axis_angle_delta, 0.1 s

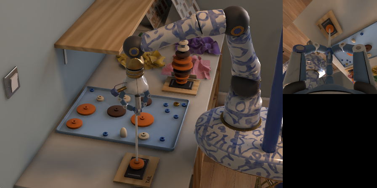R 407 255 282, 0 0 -100, 50 -87 0, 16, tips 0 -17 131, 14 6 131, -14 7 131. Base. Camera -33 1492 1184, 27 -80 -54, -95 -32 -1

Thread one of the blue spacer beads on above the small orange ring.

position: 0.0 0.0 -0.1; gripper: 0.1; thumb: 0.0 0.6 -0.3; index: -0.7 -0.5 -0.5; middle: 0.8 -0.5 -0.5
